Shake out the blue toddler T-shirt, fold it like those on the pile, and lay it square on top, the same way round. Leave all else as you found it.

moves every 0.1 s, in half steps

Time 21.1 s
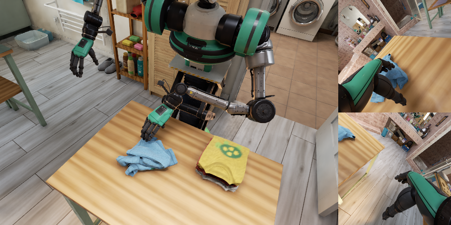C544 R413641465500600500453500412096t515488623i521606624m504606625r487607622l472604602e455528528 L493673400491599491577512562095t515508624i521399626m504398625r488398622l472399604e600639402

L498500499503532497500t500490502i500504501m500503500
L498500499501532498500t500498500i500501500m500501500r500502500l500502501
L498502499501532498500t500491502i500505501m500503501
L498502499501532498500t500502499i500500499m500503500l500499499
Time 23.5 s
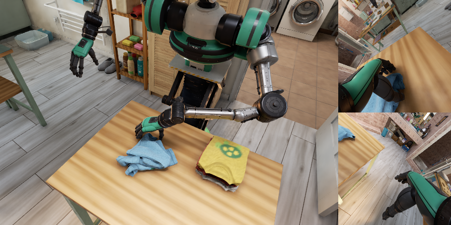C544 R412641465500600500453500412096t515488623i521606624m504606625r487607622l472604602e455528528 L490680398498600501595502470074t515498625i521409626m504409625r488408622l473407608e597623388

L498516499
L500510500
L500506500
L500504500
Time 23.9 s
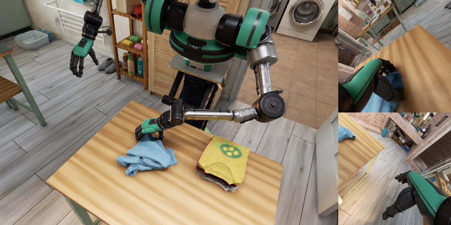C544 R413641465500600500453500412096t515488623i521606624m504606625r487607622l472604602e455528528 L490682398498600501595502470074t515498625i521409626m504409625r488408622l473407608e596624388

Lt500499500i500502500m500503500r500502500l500503501
Lt500499500i500501500m500501500r500503500
Lt501494500i500503500m500502500r500506500l500505501
Lt501488500i500506500m500503500
L501500498502500501500t501488500r500504500
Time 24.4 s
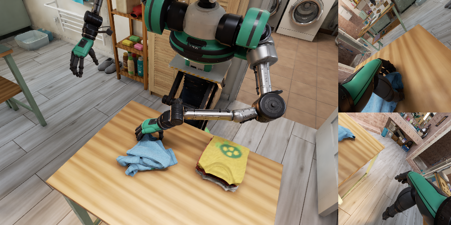C544 R413641465500600500453500412096t515488623i521606624m504606625r487607622l472604602e455528528 L490682398499600501595501470069t515495625i521412626m504411625r488413622l473412609e596624388

Lt501484499i500508500m500505499r500504500l500503500
Li500507500m500506500r500506500l500505500
L502502501500500503500t500486498i500509499m500508499r500507500l500507500
Lt500491499i500507499m500508500r500508500l500508500
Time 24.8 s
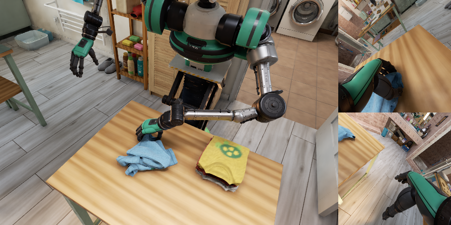C544 R413641465500600500453500412096t515488623i521606624m504606625r487607622l472604602e455528528 L491682398498600501595502469046t516481624i521421625m504418625r488419622l473417609e597624389

L503500500t500487498i500509499m500509499r500508500l500507500
Lt500489498i500508499m500508499r500507500l500507500
Lt500490498i500508499m500507499r500507500l500506500
L500500500502500501500t500493499i500507499m500506500r500506500l500506500
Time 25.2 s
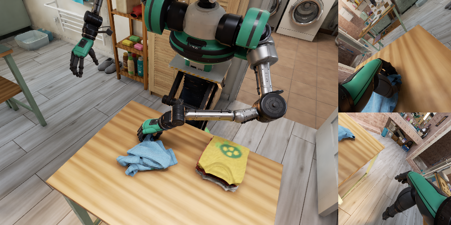C544 R413641465500600500453500412096t515488623i521606624m504606625r487607622l472604602e455528528 L491682398497600501595503469022t516467622i521432624m505428624r488428622l473426609e597624389

Lt500495499i500506499m500506500r500506500l500506500
Lt500496499i500505500m500505500r500505500l500505500
Lt500495499i500504500m500505500r500505500l500505500
Li500503500l500504500
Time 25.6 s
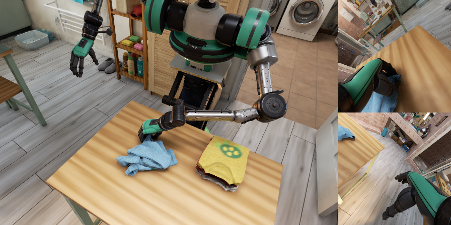C544 R413641465500600500453500412096t515488623i521606624m504606625r487607622l472604602e455528528 L491682398497600502595503470011t516462621i521438624m505434624r488435622l472433609e598624389

L498498499499500502500t501496500i500504500m500504500r500504500l500504500
Lt501496499i500504499r500504500l500503500
L501500498502500501500t501496499i500504499m500504499l500503500
L503500500502500501500t500495499i500505499m500504500r500503500l500503500
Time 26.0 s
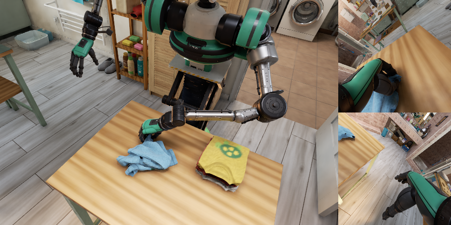C544 R413641465500600500453500412096t515488623i521606624m504606625r487607622l472604602e455528528 L491682398496600502595504469005t516460621i521440624m505438624r488439622l472437609e598624389

hold
Lt500495499r500502500l500502500
Lt500493498i500506499m500503499r500503500l500503500
hold
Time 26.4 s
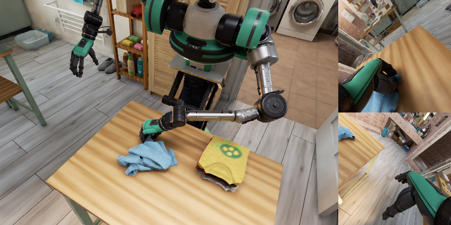C544 R413641465500600500453500412096t515488623i521606624m504606625r487607622l472604602e455528528 L491682398496600502595505470003t516459621i521441625m505440624r488442622l472441609e598624389

L500502500i500507498m500504499r500503499
Lt501492497l500502500
hold
L502500501i499507498m500503499r500502500
hold
Lt500491497m500503499
Ll500501500
L500498500t501488496i500510497m500504499
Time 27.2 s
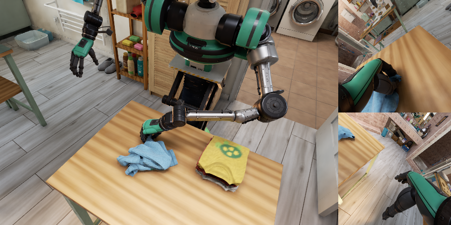C544 R413641465500600500453500412096t515488623i521606624m504606625r487607622l472604602e455528528 L491682398496600502595505470002t516459622i520441625m504442624r488445622l472443609e598624389

L501492498t502482492i500513495m500506498r500501500
L501484496t502481492i500514495m500507498
L501478496t502480491i499515494m500507497r500502500l500501500
L501474496
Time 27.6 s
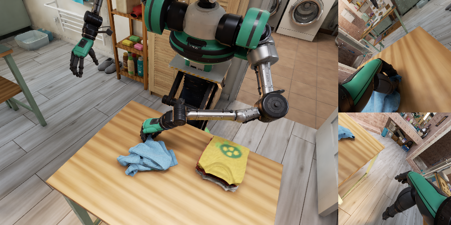C544 R413641465500600500453500412096t515488623i521606624m504606625r487607622l472604602e455528528 L491680397496600502595505470001t516458622i522441625m504443625r488445622l472444609e599623388

L501474496t502480491m500507497l500502500
L502474491502498501500
L506466481500492503500r500501500
L512458471500484506500t502479490i499516494m501508497r500502500
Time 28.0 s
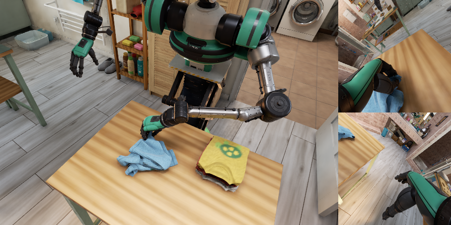C544 R412641465500600500453500412096t515488623i521606624m504606625r487607622l472604602e455528528 L492674395495600502596506472001t516458622i521441625m503443625r487446622l472446609e600621387

L515450465500480506500e529476491
L513448464500480506500
L511446462500480506500
L510448461500480506500
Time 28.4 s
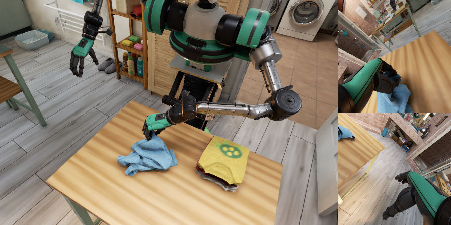C544 R413641465500600500453500412096t515488623i521606624m504606625r487607622l472604602e455528528 L494663388490600501598510486001t516458622i520441625m504443625r487448622l472446609e606617386

L510448461500480506500i500517494l500501500
L511446462500480506500
L515444465500480506500
L515442465500480506500t503478490m500508496r500502499
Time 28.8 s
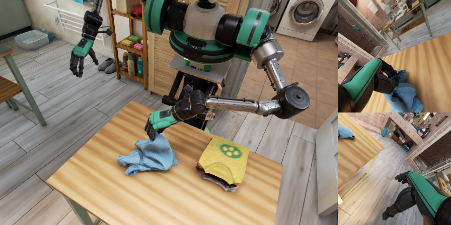C544 R413641465500600500453500412096t515488623i521606624m504606625r487607622l472604602e455528528 L497652380486599500599514500001t516459622i521442626m504443625r487448622l472447609e611613386

L513444464500480506500
L510450464502482504500
L507468474500488503500i499517493
hold
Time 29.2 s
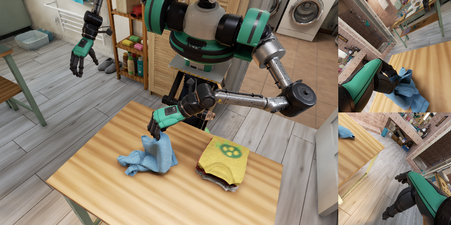C544 R413641465500600500453500412096t515488623i521606624m504606625r487607622l472604602e455528528 L499643373483599498598517512001t516458622i521442626m503444625r487448622l472447609e614610385

hold
hold
hold
hold
L499500502
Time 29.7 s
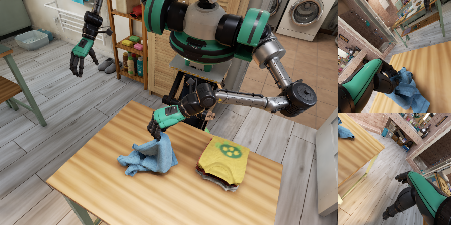C544 R413641465500600500453500412096t515488623i521606624m504606625r487607622l472604602e455528528 L499643373483598498598517512001t516458622i522442626m503444625r487448622l472447609e614610385

hold
hold
hold
hold
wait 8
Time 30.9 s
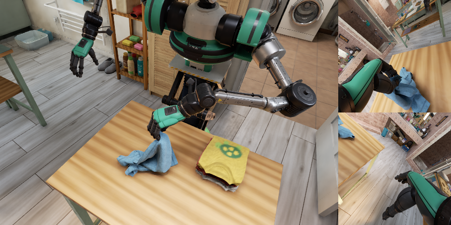C544 R413641465500600500453500412096t515488623i521606624m504606625r487607622l472604602e455528528 L498643373483598498598517512001t516458622i522442626m503444625r487448622l472447609e614610385

L500494500
L501468496500498506500
L501438493498496511500
L501422490497496513500e514474496
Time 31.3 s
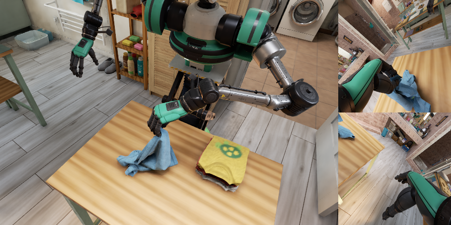C544 R413641465500600500453500412096t515488623i521606624m504606625r487607622l472604602e455528528 L498635372478597497597522514001t516458622i522442626m503444625r487448622l472447609e615609385

L504420490497498513500
L502420491498498514500
L504422490498496514500m501509497
L502422489498496514500
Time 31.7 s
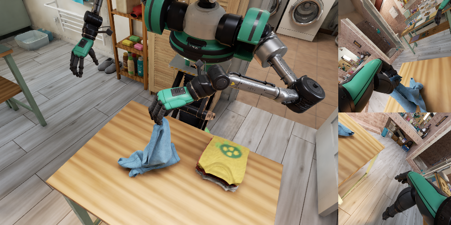C544 R413641465500600500453500412096t515488623i521606624m504606625r487607622l472604602e455528528 L499618370469595494594532515001t516458622i522442626m504444626r487448622l472447609e617604384

L502422489498498514500l500501500
L504420490498498514500t502477490m501509496
L504420490498498514500
L504422490497496513500i498518493r500502500
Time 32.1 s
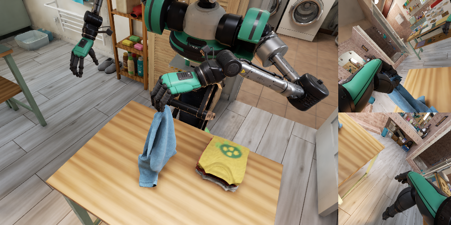C544 R413641465500600500453500412096t515488623i521606624m504606625r487607622l472604602e455528528 L499602368459591493590541516000t516458623i522442626m504444626r487448622l472448609e618600384

L503424487497496513500
L503422487498496514500e501478496
L503422487498498514500t503477489l500501500e500478494
L502422489498498514500e497480495
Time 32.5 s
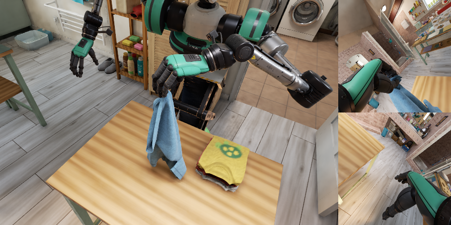C544 R413642465500600500453500412096t515488623i521606624m504606625r487607622l472604602e455528528 L499586365451587490585550517000t515458623i520442626m504444626r487449622l472448609e617596383

L501426490498498514500
L501440490
L500462494499498504500
L500474497499500504500
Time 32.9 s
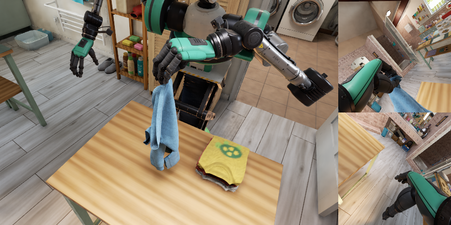C544 R413641465500600500453500412096t515488623i521606624m504606625r487607622l472604602e455528528 L499575363446584489582555518000t515458623i520442626m504444626r487450622l472449609e615593382

L501476496499500504500
L502476494499500504500
L501478496
L500486497
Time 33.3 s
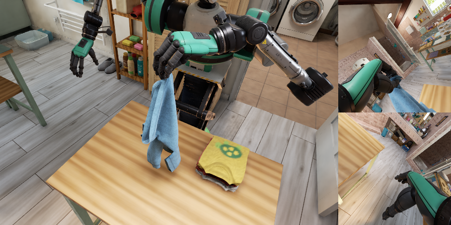C544 R413641465500600500453500412096t515488623i521606624m504606625r487607622l472604602e455528528 L499570362444582488580557517000t515458623i520442626m504444626r487450622l472449609e615592381

hold
hold
hold
hold
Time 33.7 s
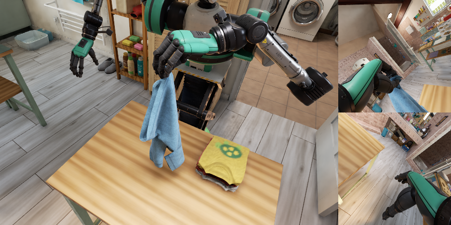C544 R413641465500600500453500412096t515488623i521606624m504606625r487607622l472604602e455528528 L499570362444582488580557517000t515458623i520442626m504444626r487450622l472449609e614592381

hold
hold
hold
hold
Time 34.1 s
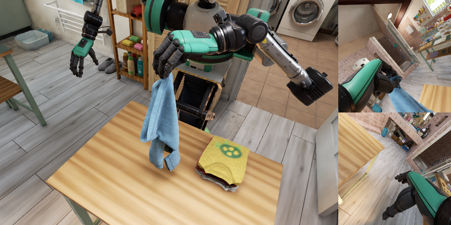C544 R413641465500600500453500412096t515488623i521606624m504606625r487607622l472604602e455528528 L499570362444582488580557517000t515458623i520442626m504444626r487450622l472449609e614592381

hold
hold
hold
hold
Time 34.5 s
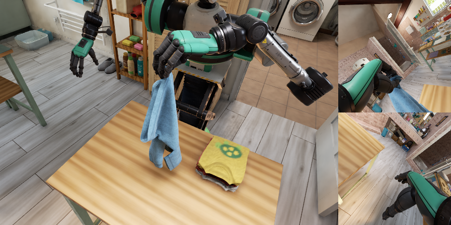C544 R413641465500600500453500412096t515488623i521606624m504606625r487607622l472604602e455528528 L499570362444582488580557517000t515458623i520442626m504444626r487450622l472449609e614592381

hold
hold
hold
hold
hold
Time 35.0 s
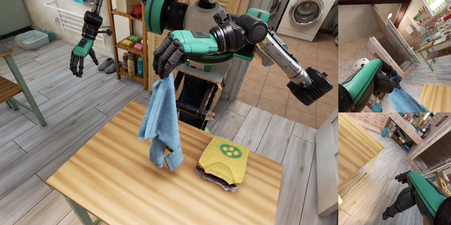C544 R413641465500600500453500412096t515488623i521606624m504606625r487607622l472604602e455528528 L499570362444582488580557517000t515458623i520442626m504444626r487450622l472449609e614592381

hold
hold
hold
hold
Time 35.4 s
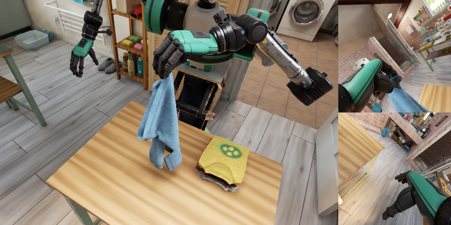C544 R413641465500600500453500412096t515488623i521606624m504606625r487607622l472604602e455528528 L499570362444582488580557517000t515458623i520442626m504444626r487450622l472449609e614592381

hold
hold
hold
hold
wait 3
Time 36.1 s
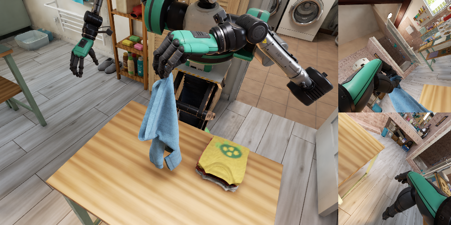C544 R413641465500600500453500412096t515488623i521606624m504606625r487607622l472604602e455528528 L499570362444582488580557517000t515458623i520442626m504444626r487450622l472449609e614592381

hold
hold
hold
hold
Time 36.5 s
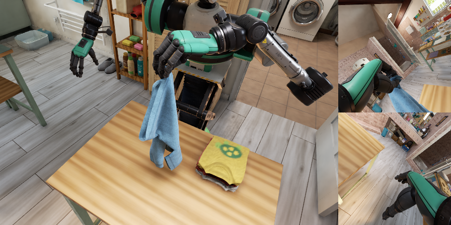C544 R413641465500600500453500412096t515488623i521606624m504606625r487607622l472604602e455528528 L499570362444582488580557517000t515458623i520442626m504444626r487450622l472449609e614592381

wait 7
R498498499
R491496495499500502500
R481494489496502505500
R470494482496502507500
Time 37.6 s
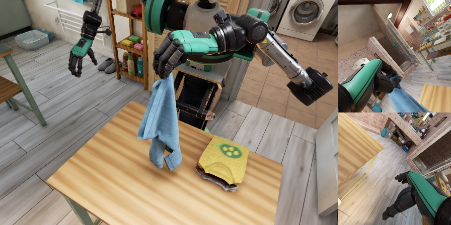C544 R411641464499600499453498412096t515488623i521606624m504606625r487607622l472604602e454529528 L499570362444582488580557517000t515458623i520442626m504444626r487450622l472449609e614592381

R460492479495502509500
R453488472494504510500
R444484464490504512500e470548538
R438482462490506512500e466558539
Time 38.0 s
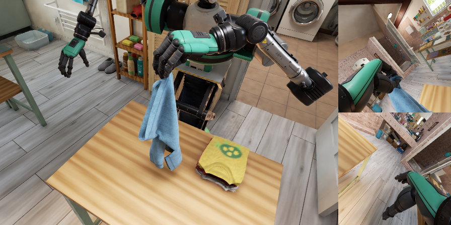C544 R401639458492599494451491413096t515488623i521606624m504606625r487607622l472604602e449535533 L499570362444582488580557517000t515458623i520442626m504444626r487450622l472449609e614592381

R433480458489508509500e461566535
R431476454489508509500e458574533
R433474450488508508500e455582527
R434472445488508505500e455590519
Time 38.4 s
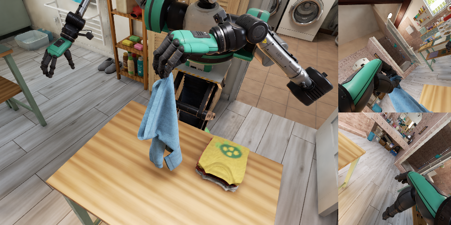C544 R387634448486598487448482417096t515488623i521606624m504606625r487607622l472604602e441549539 L499570362444582488580557517000t515458623i520442626m504444626r487450622l472449609e614592381

R439472442489508501500e454596508
R446474437490506496500e454600495
R455472432489502491500e455600482
R468474427489498488500e458598469
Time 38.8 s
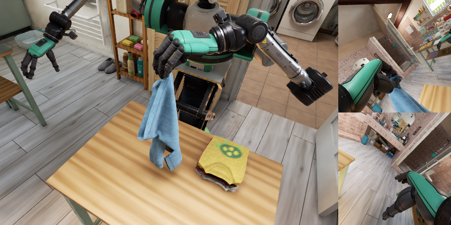C544 R376629435488597481444478420096t515488623i521606624m504606625r487607622l472604602e431570538 L499570362444582488580557517000t515458623i520442626m504444626r487450622l472449609e614592381

R483474422489494482500e461594453
R498476419489490480500e466590439
R512474413488484477500e469586426
R526474409490476475500e476574415
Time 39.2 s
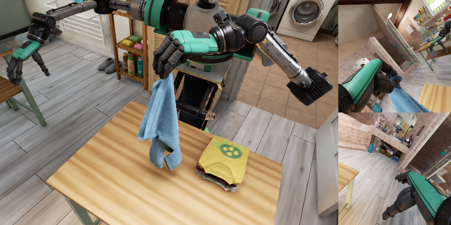C544 R376624418505596474446480418096t515488623i521606624m504606625r487607622l472604602e424589526 L499570362444582488580557517000t515458623i520442626m504444626r487450622l472449609e614592381

R544474406491470474500
R557476407494466474500
R569474409495464475500
R579470412496460478500
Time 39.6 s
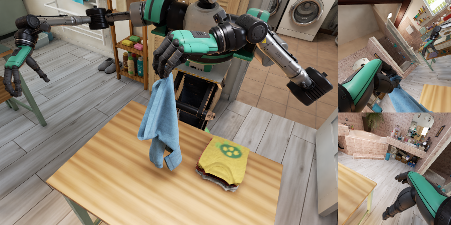C544 R388619399529592473464485408096t515488623i521606624m504606625r487607622l472604602e421600505 L499570362444582488580557517000t515458623i520442626m504444626r487450622l472449609e614592381

R588466417496456480500
R597462422494454482500
R601458432496454483500e522502398
R601456442496456486500e526496403
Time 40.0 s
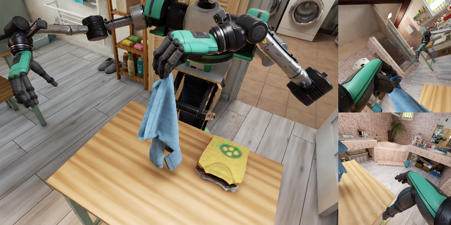C544 R408611383548586484493485401096t515488623i521606624m504606625r487607622l472604602e424601483 L499570362444582488580557517000t515458623i520442626m504444626r487450622l472449609e614592381

R599454450495456488500e529488411
R593456459495458490500e530482423
R586456468495460493500e531480434
R576462476495466493500
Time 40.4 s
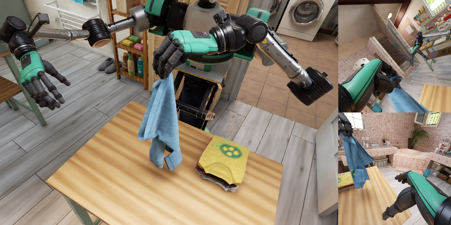C544 R428602375557582497522482404096t515488623i521606624m504606625r487607622l472604602e430598466 L499570362444582488580557517000t515458623i520442626m504444626r487450622l472449609e614592381

R565466483497470495500
R555472489498476496500
R541478493497482497500
R528486495498488499500
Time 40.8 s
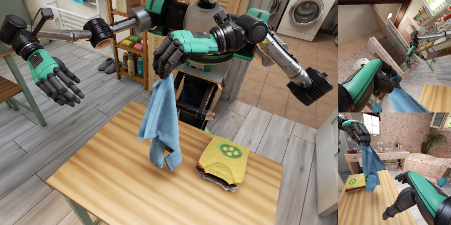C544 R439596372559580506538479410096t515488623i521606624m504606625r487607622l472604602e435595459 L499570362444582488580557517000t515458623i520442626m504444626r487450622l472449609e614592381

R515492497498492499500
hold
hold
hold
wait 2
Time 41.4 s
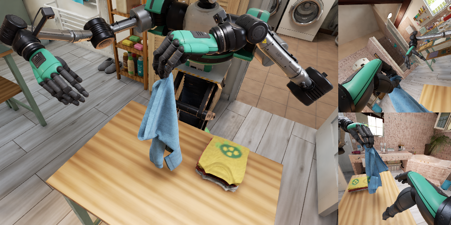C544 R441595372560580508541478412096t515488623i521606624m504606625r487607622l472604602e436594457 L499570362444582488580557517000t515458623i520442626m504444626r487450622l472449609e614592381

R499498502
hold
hold
hold
R512500495r500497500l500498501 L499500507500506500500
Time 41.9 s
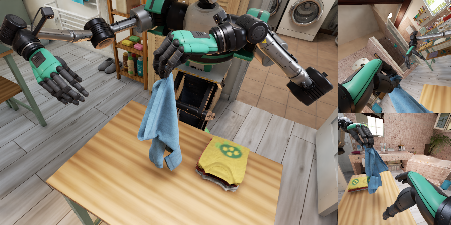C544 R441595372560580508541478412096t515488623i521606624m504606625r487607622l472604602e435594457 L499570362444582488580557517000t515458623i520442626m504444626r487450622l472449609e614592381

R525502487t500509502i500496501m500497500r500494500l500496502 L499500513500514500500
R531502482t500502501i500498501m500498500r500498500l500499501 L501498514500518500500
R531500482t500506501i500494501m500495500r500495500l500497502 L502498513500518500500
R529500482t500504500i500494500m500495500r500495500l500496502 L501498514499516502500
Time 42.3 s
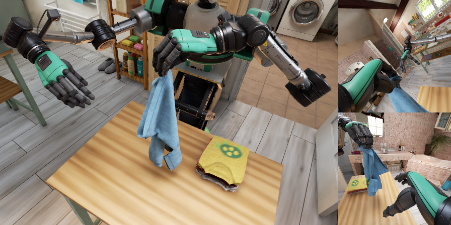C544 R446595369560580508541478412096t515493624i521602625m504604625r488602622l472602604e437595456 L499570365443582494582557508000t515458623i520442626m504444626r487450622l472449609e613593381

R527500481t500505500m500493500r500495500l501493503 L500498516500516500500
R530498481t500504500i500496500r500495500l500498501 L500498516500518500500
R531498482t500504500i500495500m500493500r500495500l500498501 L500498516502518501500
R531498482500502500500t500504500i500494500r500495500l500495502 L501500514502518501500
